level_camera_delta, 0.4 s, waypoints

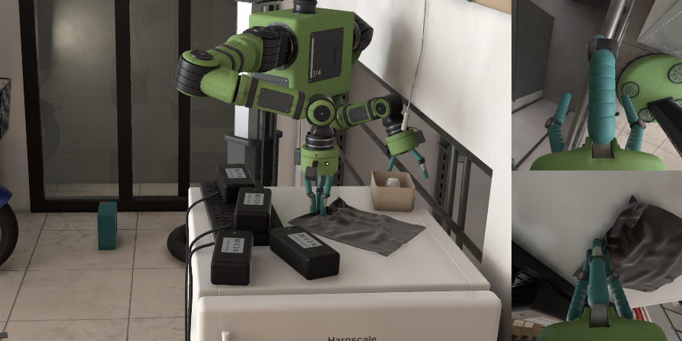R 161 651 1747, 3 100 -3, 95 -2 30, 12. L 480 737 2229, 37 88 -30, -63 0 -78, 102. Camera 1513, 1 31 95, 100 -3 0

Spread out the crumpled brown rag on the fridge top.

R498505501500500501496 L500500499
